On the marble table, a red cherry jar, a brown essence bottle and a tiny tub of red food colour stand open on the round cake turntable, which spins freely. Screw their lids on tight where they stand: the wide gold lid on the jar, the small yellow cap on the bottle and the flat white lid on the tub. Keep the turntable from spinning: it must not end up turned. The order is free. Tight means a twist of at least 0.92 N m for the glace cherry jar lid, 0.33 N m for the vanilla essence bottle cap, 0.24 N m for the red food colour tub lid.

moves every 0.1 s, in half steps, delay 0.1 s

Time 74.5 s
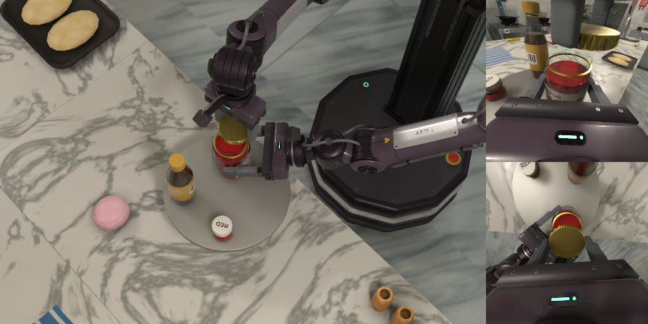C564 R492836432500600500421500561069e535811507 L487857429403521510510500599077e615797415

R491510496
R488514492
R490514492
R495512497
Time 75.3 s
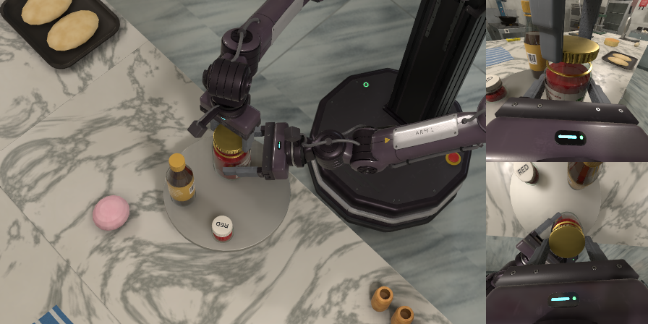C564 R490841429500600500421500561069e533808506 L487857429403521510510500599077e615797415

hold
hold
hold
R499500506
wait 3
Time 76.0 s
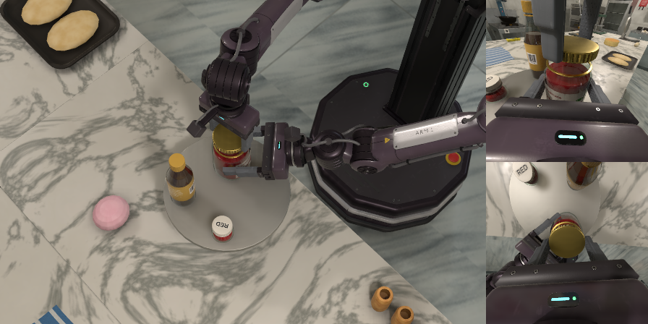C564 R489841429500600500421500561069e533808506 L487857429403521510510500599077e615797415

R503498504e493480495
R502500502
R502504502
R503510504
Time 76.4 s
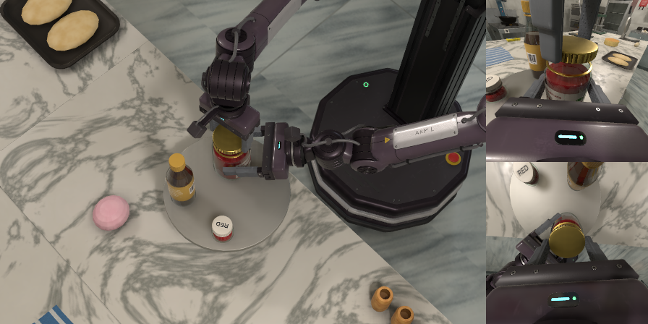C564 R490841429500600500421500561069e532807506 L487857429403521510510500599077e615797415

R501510506
R501508506
R501510506
R501512506
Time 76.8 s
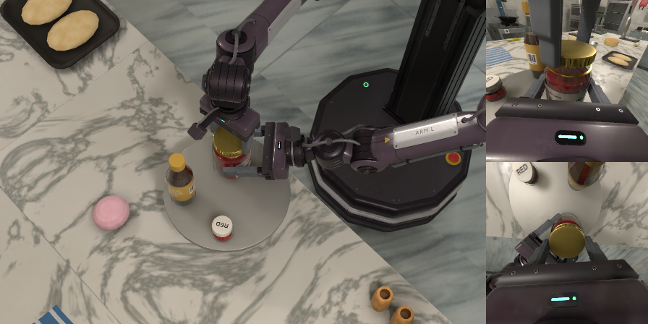C564 R490842429500600500421499561069e532807506 L487857429403521510510500599077e615797415

hold
hold
hold
R501506506
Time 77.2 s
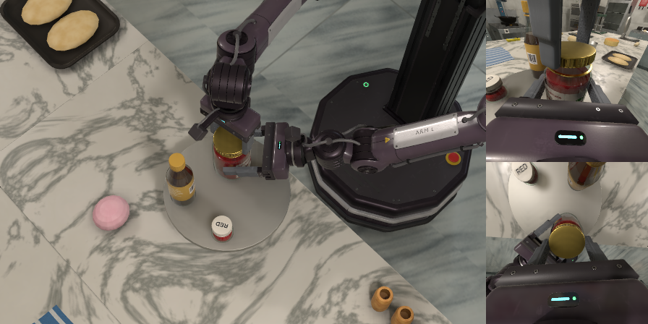C564 R490843429499600501421499561069e532807506 L487857429403521510510500599077e615797415

R501502506
R501500508
hold
R503502507
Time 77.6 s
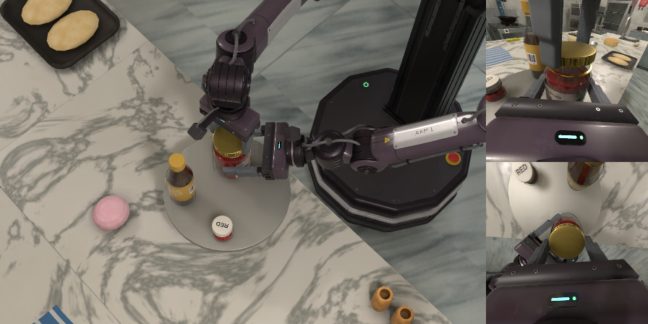C564 R490843429500600500421500561069e532807506 L487857429403521510510500599077e615797415

R503502506
R503504506
R501506506
hold
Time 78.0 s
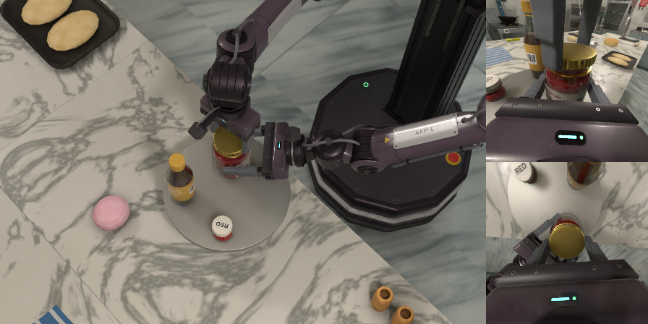C564 R490843429499600500421500561069e533808506 L487857429403521510510500599077e615797415

R501506506
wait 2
R501502506
R501500504502500498514
R501500504502500498511
hold
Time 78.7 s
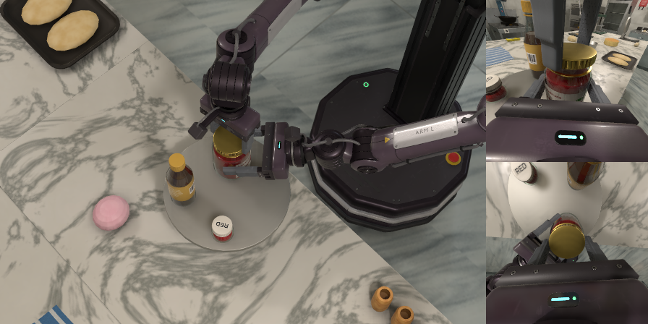C564 R490843429500600500421500561069e532808506 L487857429403521510510500599077e615797415

hold
hold
hold
R503496506500500500460
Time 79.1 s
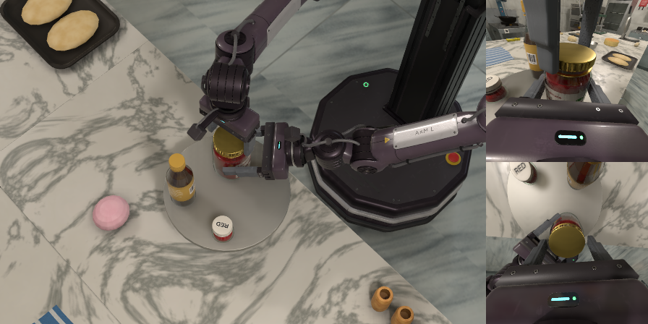C564 R490844429500600500421500561080e532807506 L487857429403521510510500599077e615797415

R503496506500500500460
R501498504500500500460
R501498504498500500490
R501498506498500500490
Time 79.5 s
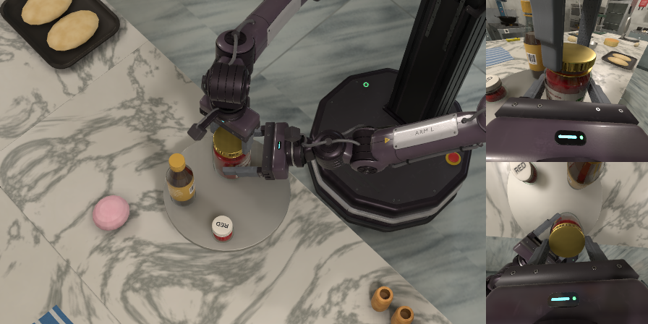C564 R490843429500600501421500561069e532807506 L487857429403521510510500599077e615797415

R501500506500500500490
R501504504
hold
hold
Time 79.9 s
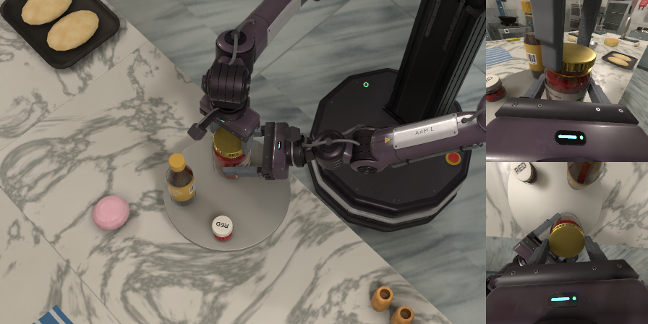C564 R490843429500600500421500561069e532807506 L487857429403521510510500599077e615797415

hold
hold
R501504506500524500500
R501504506500554500500
R501504506500576500500
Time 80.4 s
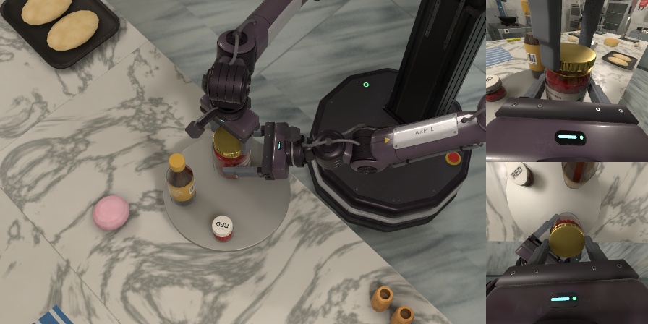C564 R490843429500600500429500571069e532808506 L487857429403521510510500599077e615797416

R501502506500592500500
R501502506500600500500
R501502506500600500500
R501502506500600500500
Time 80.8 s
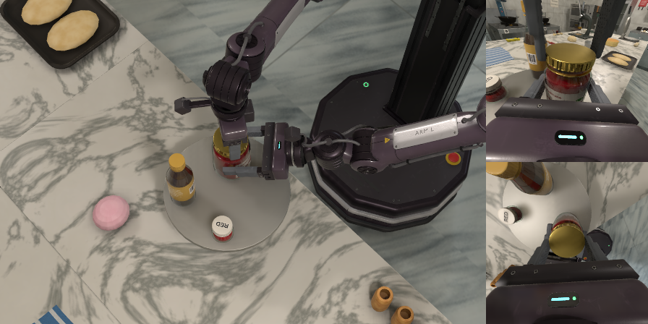C564 R490844429500600500482500598069e533809507 L487857429403521510510500599077e615797415

R501502506500600500500
R501502506500600500500
R501500506500600500500
R501500506500598500500
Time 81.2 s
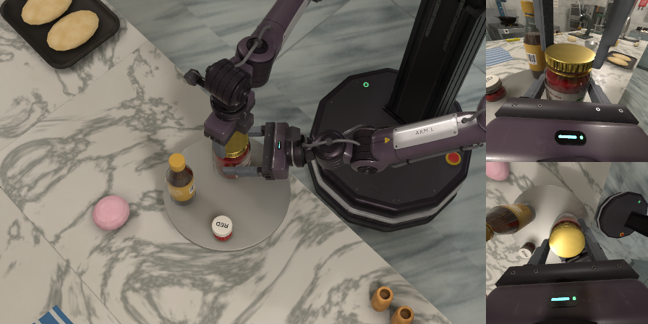C564 R490844429500600500563500578069e533809507 L487857429403521510510500599077e615797415

R501500506500596500500 L500498502500498500500
R501500506500582500500
R501500506500562500514
R501500506500534500500
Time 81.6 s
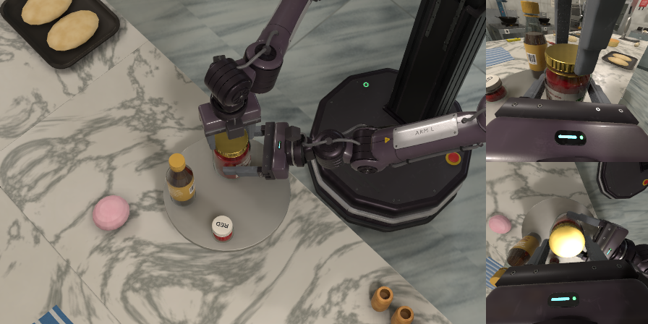C564 R490844429500600500597500523069e533807506 L487857429403521510510500600077e615797415

hold
hold
R501500506500500500500
hold
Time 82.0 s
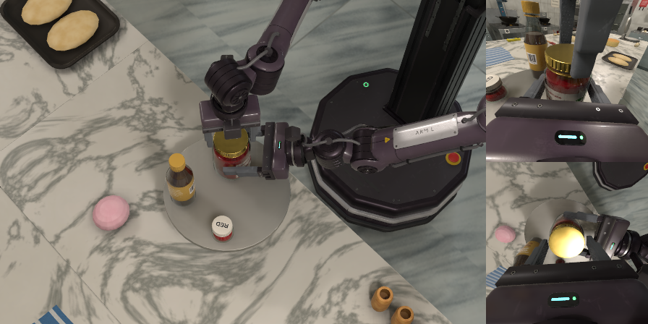C564 R490844429500600500599500513082e533806505 L487857429403521509510500600077e615797415

R501496504500494500500
R501496504500474500500
R503496504500448500500
R501498506500424500500
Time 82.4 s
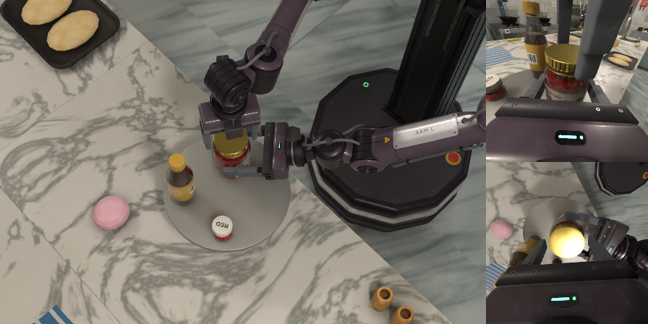C564 R490844429500600500597500526083e533807506 L487857429403521509510500600077e615797415

R501498506500410500500
R501500506498404500500
R501498504498402500500
R501498504500402500500
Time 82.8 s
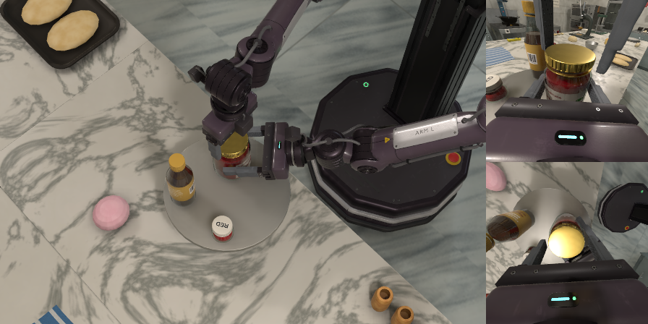C564 R490844429500600500565500576083e533809507 L487857429403521509509500600077e615797415

R501498504500402500500
R501498506500402500500
R501498506500402500500
R503498504500402498500e495490497
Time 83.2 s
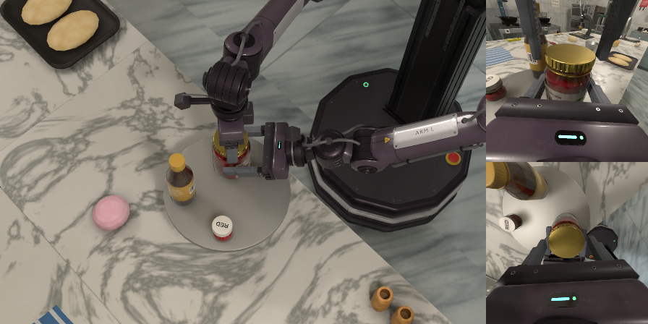C564 R490844429500600501484499599083e533809507 L487857429403521509509500600077e615797415

R503498504498406498500
R501498504498420500500
R501498504500438500460
R501498504500466500460
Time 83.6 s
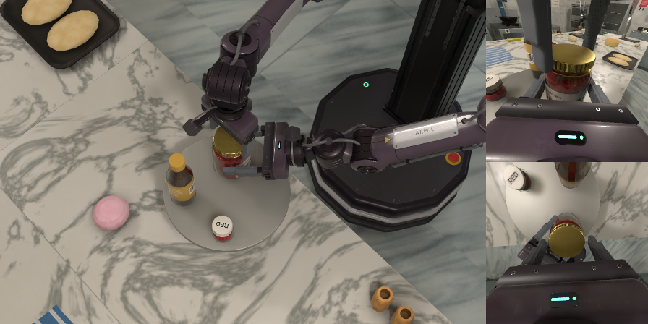C564 R490844429500600500431500573083e533809507 L487857429403521509510500600077e615797415

R501498506500490500460
hold
R501498506500500500460
R501498504500500500460
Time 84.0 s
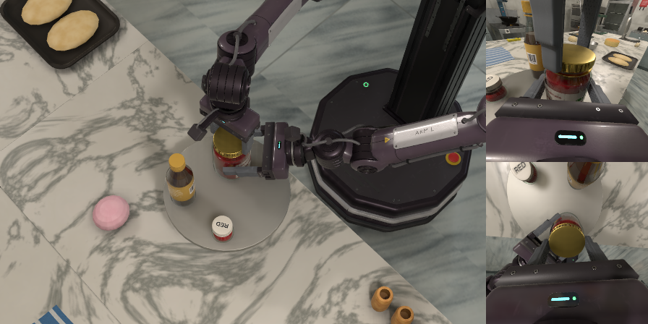C564 R490844429500600501421500561069e533808506 L487857429403521509510500600077e615797415

R501498504500504500490
R501498504498526500490
R501498506498552500490
R501500506500576500500
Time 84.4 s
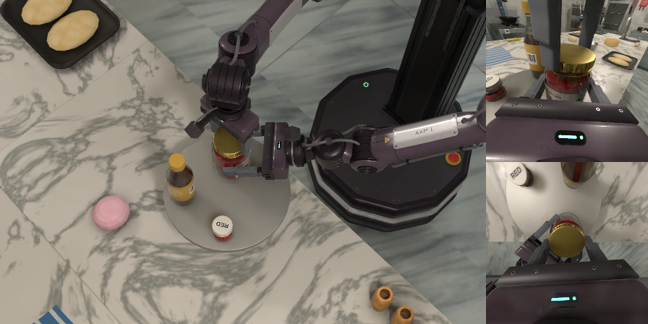C564 R490844429500600500430500571068e533809507 L487857429403521510510500600077e615797415

R501500504500594500500
R501500504500600500500
R501500506500600500500
R501500506500600500500
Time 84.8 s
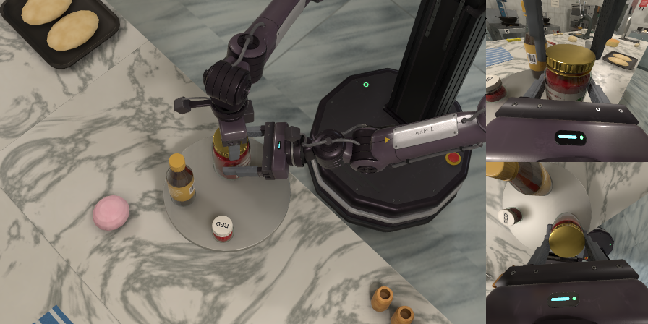C564 R490844429500600500484500599068e533810507 L487857429403521510510500600077e615797415

R501500506500600500500
R501500506500598500500
R501500506500592500500
R501500506500584500500
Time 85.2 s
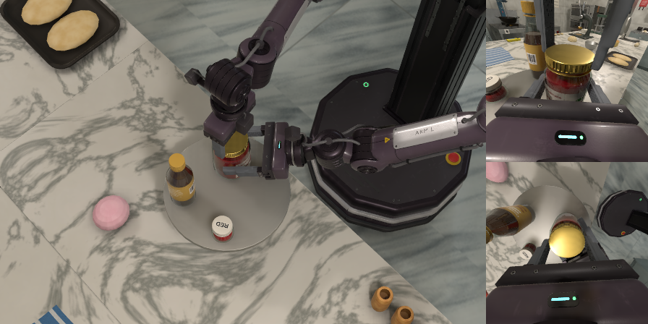C564 R490844429500600500557500582068e533809507 L487857429403521510510500600077e615797415

R501500504502576500500
R501500504502564500500
R501500506500556500500
R501500506500548500500
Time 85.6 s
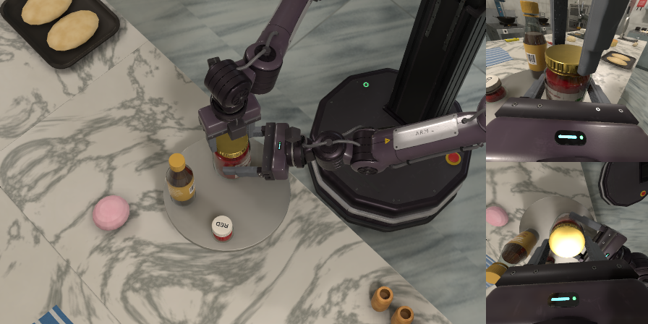C564 R490844429500600500594500534068e533807506 L487857429403521511512500599076e615797415

R501498506500538500500
R501498506500526500500
hold
hold
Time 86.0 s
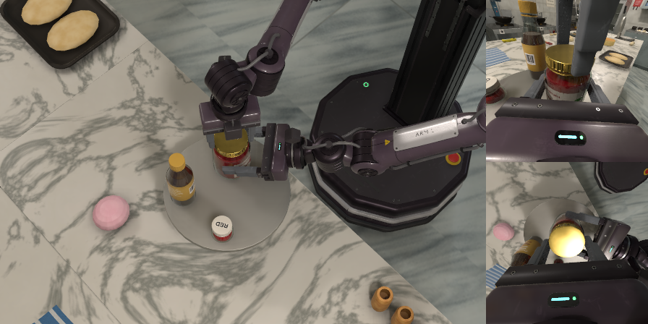C564 R490844429500600500599500517068e533806505 L487857429403521514514500599077e615797415

R503498506500510500520
hold
hold
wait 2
R501498506
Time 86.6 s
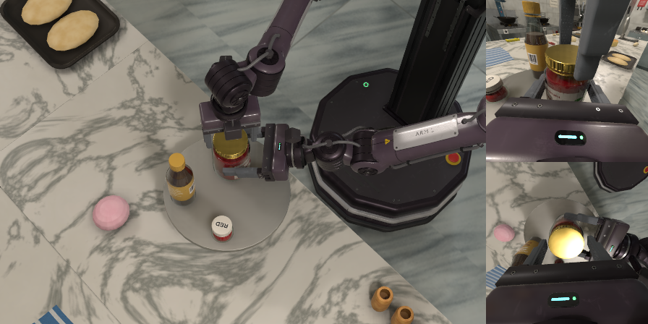C564 R490844429500600500599500515080e533806505 L487857429403521511511500599077e615797415

R501496506
R501484506
R497468507498500500500
R489460518497500505500
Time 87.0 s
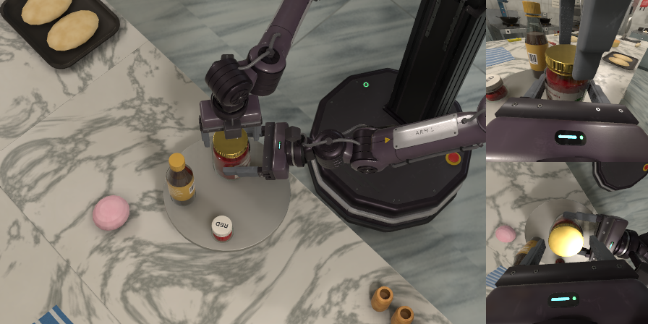C564 R490842429500600500599500513088e533805505 L487857429403521509509500600077e615797415

R478462535493500507500
R463472552488500512500 L501494504
R453480564485500515500 L499492504
R452486570483500517500 L498492498
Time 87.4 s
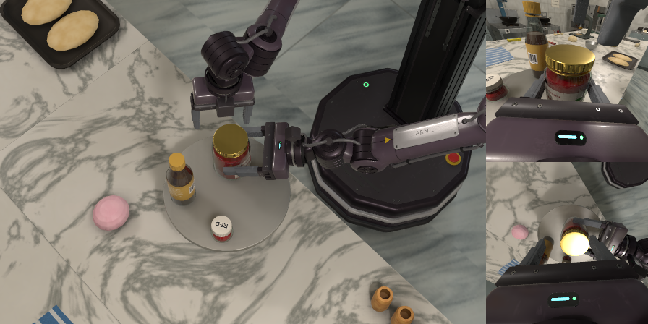C564 R484835437492599493599509513088e528811511 L487857429403521509510500600077e615797415

R452486570483500517500e473542560 L498492490
R455486563485500517500 L498492480
R459486554488500514500 L497494474
R469490542492500510500 L495496472
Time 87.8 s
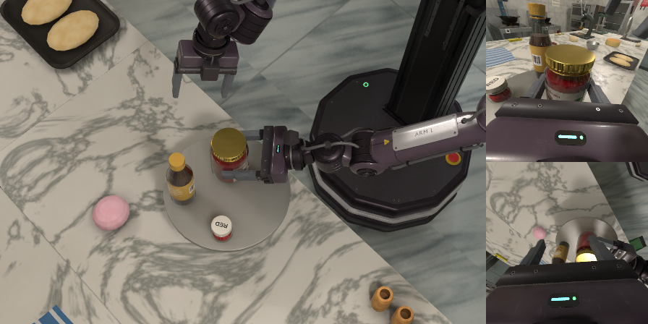C564 R474833450481596482597522511088e522822526 L486857426403521509510500600077e615796415

R481494530493500507500 L497496474
R491496516 L498494480
L500494488
L501498496
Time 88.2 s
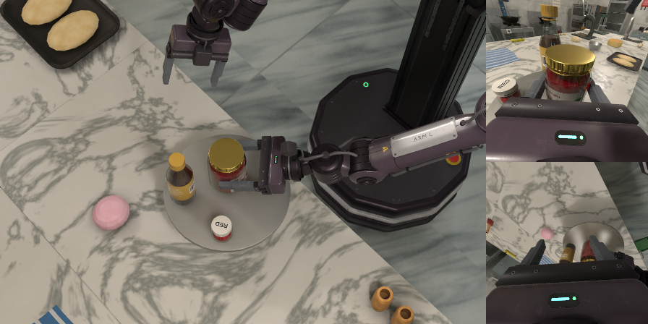C564 R469831456475594477596528510088e521826532 L485856421403521509510500600077e614797416

L502502500
hold
hold
hold
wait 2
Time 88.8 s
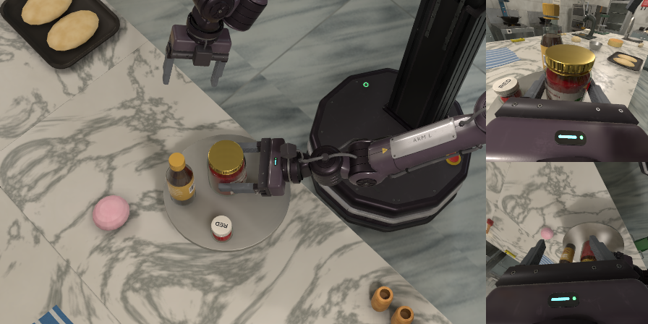C564 R469831456475594477596528510088e521826532 L484857420403521509510500600077e614797416

R502498502
hold
hold
L502498502500500500525
hold
hold
R502498502
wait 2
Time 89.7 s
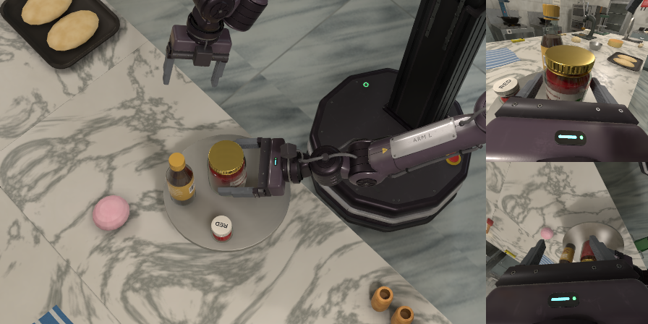C564 R469831456475594477596528510088e521826532 L484857420403521509510500600095e614797416

L505500503
L518494501
L536486499
L558478497e539474478
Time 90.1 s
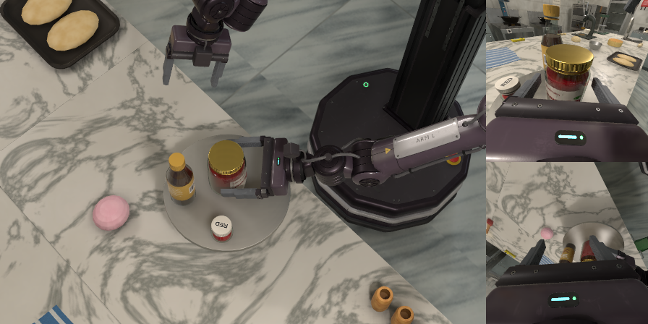C564 R469831456475594477596527510088e521826532 L486857420403521509510500600102e615797415

L575472496
L580464495
L580458495
L575456496
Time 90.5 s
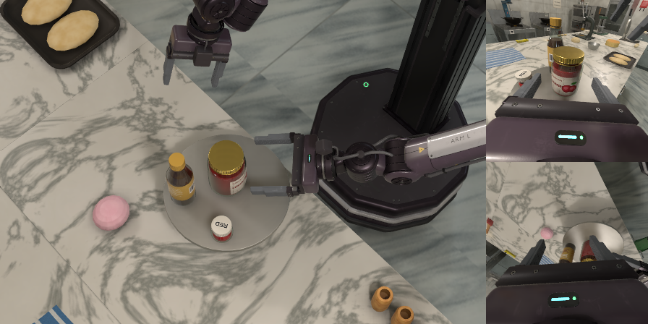C564 R470831456475594477596528510088e521826532 L503850418403521509509500600102e629789410

L567460498
L551468499e561494501
L535478500e541500502
L518488501
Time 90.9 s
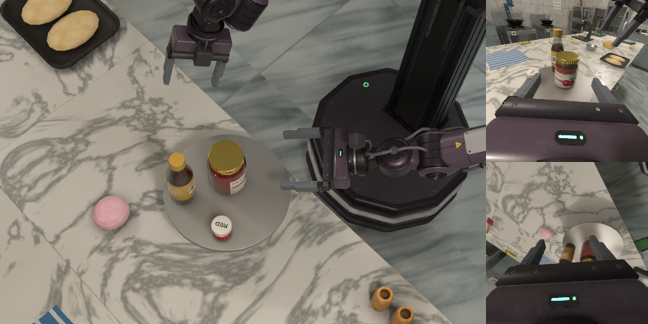C564 R470831456475594477596528510088e521826531 L516842416403521509509500600102e645784408

hold
hold
hold
hold
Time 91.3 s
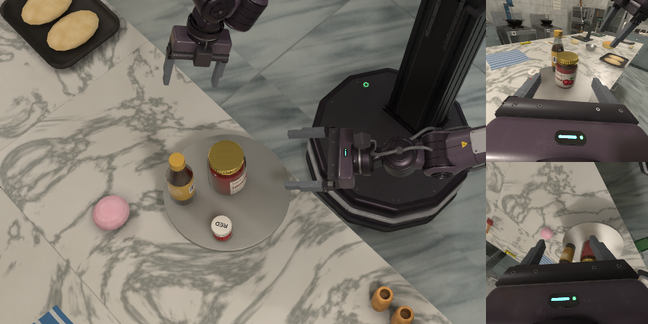C564 R469831456475594477596527510088e521826531 L517841416403521509510500600102e648783408

L503498504
hold
L503500504
hold
L501498504
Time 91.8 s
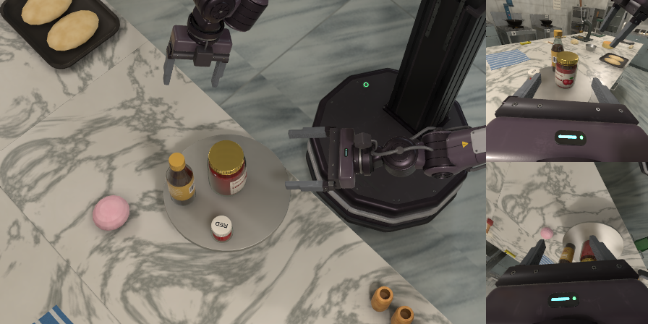C564 R470831456475594477596528510088e521826531 L518841416403521509510500600102e648783408

hold
hold
hold
hold
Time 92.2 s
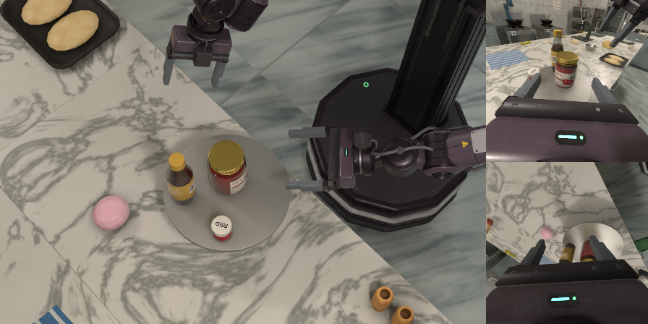C564 R470831456475594477596528510088e521826531 L518841416403521509510500600102e648783408

hold
hold
hold
hold
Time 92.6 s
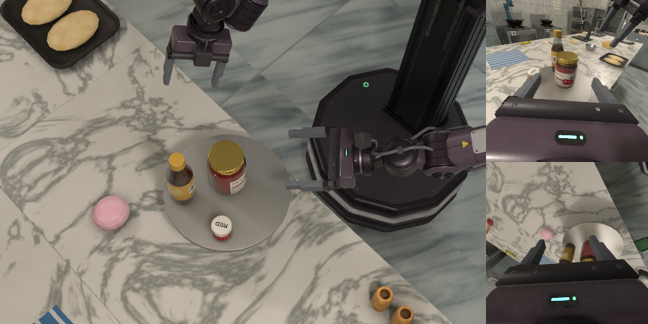C564 R470831456475594477596528510088e521826531 L518841416403521509510500600102e648783408

done
